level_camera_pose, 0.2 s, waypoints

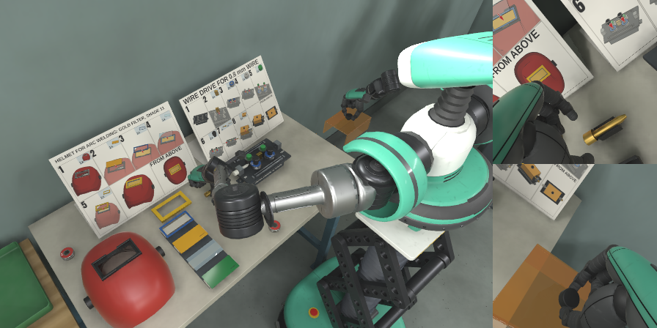R 394 879 1073, 0 100 0, -68 0 73, 10, tips 16 29 124, 16 63 125, 7 45 63, -10 43 56, -22 42 51. L -140 976 792, 0 100 -1, 68 -1 -74, 30, tips 15 -16 124, 15 -78 125, 6 -43 74, -10 -40 66, -22 -39 60. Base. Camera 1032, 0 73 68, 100 0 0
R598720518500600500432500573010t500500500i500500500m500500500r500500500l500500500 L465744448500600499568499426030t500500500i500500500m500500500r500500500l500500500 B500500500

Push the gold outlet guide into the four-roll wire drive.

R598720518499600499432500573000t502518494i503482494 L464750449500600499568499426014t500488500i500512500r500500499l500501500
